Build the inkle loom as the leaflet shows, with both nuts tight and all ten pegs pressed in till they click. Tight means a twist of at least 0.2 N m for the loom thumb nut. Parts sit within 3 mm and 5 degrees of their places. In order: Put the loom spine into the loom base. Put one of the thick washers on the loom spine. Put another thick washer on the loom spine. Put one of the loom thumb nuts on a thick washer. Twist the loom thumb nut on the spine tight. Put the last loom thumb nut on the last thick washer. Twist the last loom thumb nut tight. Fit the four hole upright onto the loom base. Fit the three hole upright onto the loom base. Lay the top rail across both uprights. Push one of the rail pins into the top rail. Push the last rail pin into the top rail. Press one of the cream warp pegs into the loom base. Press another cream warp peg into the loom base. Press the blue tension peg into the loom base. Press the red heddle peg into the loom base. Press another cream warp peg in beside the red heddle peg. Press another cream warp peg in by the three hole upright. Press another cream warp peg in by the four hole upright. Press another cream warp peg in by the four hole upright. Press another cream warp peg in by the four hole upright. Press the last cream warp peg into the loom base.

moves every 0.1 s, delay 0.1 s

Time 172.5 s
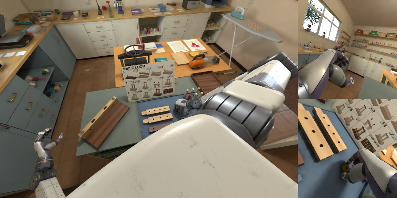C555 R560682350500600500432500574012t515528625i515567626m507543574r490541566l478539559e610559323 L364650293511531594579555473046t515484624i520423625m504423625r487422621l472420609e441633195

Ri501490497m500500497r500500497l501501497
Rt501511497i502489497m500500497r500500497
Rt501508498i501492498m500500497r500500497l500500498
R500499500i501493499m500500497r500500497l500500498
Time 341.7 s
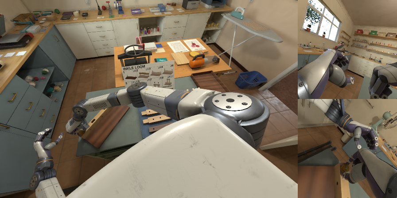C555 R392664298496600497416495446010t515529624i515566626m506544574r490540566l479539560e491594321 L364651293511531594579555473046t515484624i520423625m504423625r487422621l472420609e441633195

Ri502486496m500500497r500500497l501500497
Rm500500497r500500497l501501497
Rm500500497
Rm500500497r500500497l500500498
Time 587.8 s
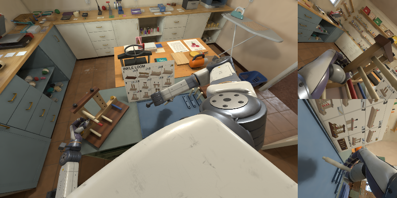C555 R540656357566575499494507600010t515534624i521559626m504559625r487554622l472556609e582575343 L401653316548511587587502452016t518468624i521437626m504437626r487437622l473441608e433631191

R437503486491518521500t501514495i500490496e472514507
R437503485491518521500e473515505
R437504484491518521500e474516503
R437504485491517521500t501516495e475516501
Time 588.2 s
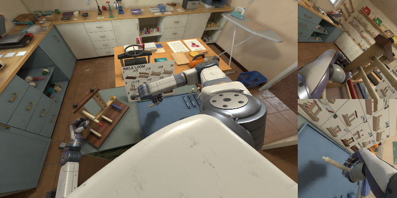C555 R513657350539589475515521597010t515533624i521559625m504559625r487554622l472556609e570581346 L401653316548511587587502452016t518468624i521437626m504437626r487437622l473441608e433631191

R438504485491517521500m500494498e477516499
R439504486491518521500t502517494i499490496e478516498
R440504486491518521500e479517496
R439504485491518521500e479518494
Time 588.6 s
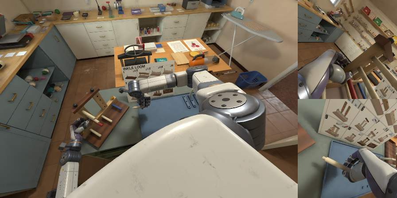C555 R487659343504591458529539587010t515534624i521559625m504559625r487554622l472556609e560588346 L401653316548511587587502452016t518468624i521437626m504437626r487437622l473441608e433631191

R439505485491517521500e480519492
R439507485491517521500e480521490
R440507485491517521500e480522488
R442505486492516519500e479521487
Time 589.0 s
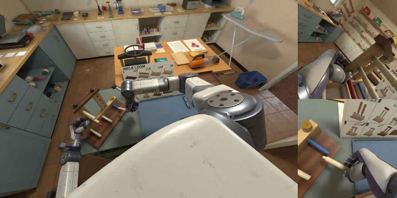C555 R461660336468581450535559573010t515534624i521559625m504559625r487554622l472556609e552596343 L401653316548511587587502452016t518468624i521437626m504437626r487437622l473441608e433631191

R453503494495511513500e478515491
R464503502498506507500
R477502507
R485501507500501501500
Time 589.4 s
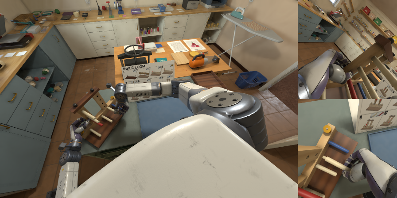C555 R443661333449571451534569564010t515534624i521559625m504559625r487554622l472556609e543602339 L401653316548511587587502452016t518468624i521437626m504437626r487437622l473441608e433631191

R493501505
R497501502
hold
hold
hold
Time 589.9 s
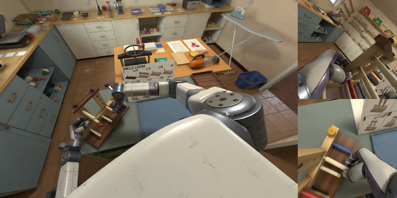C555 R440661335449571451534569564010t515534624i521559625m504559625r487554622l472556609e539602339 L401653316548511587587502452016t518468624i521437626m504437626r487437622l473441608e433631191

hold
hold
R500502501
hold
Rt501516495m500493497 Lt502469486m501509496r500502500
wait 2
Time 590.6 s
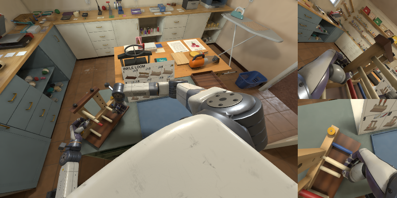C555 R441661335449571451534569564010t515534624i521559625m504559625r487554622l472556609e539602339 L401653316548511587587502452016t518468624i521437626m504437626r487437622l473441608e433631191

R499501501500499501500
R498501501500498501500 Lr501504499
R498501501500498501500
R497501501t500515495i500490497m501494497
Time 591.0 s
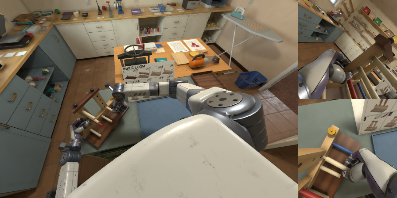C555 R441661335449570451533569564010t515534624i521559625m503559625r487554622l472556609e540602339 L401653316548511587587502452016t518468624i521437626m505437626r487437622l473441608e433631191

R497501502
R497501502
R496500503
R496500502i499492497m500494497
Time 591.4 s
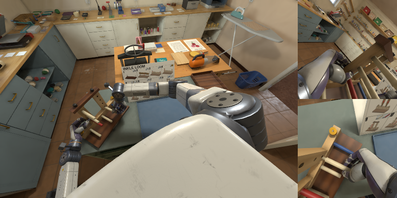C555 R440661335449570450532569565010t515533624i522559625m504559625r487554622l472556609e539602338 L401653316548511587587502452016t518468624i521437626m505437626r488437622l473441608e433631191

R496500503
R496501503t501514495
hold
Rt502515495i499491497
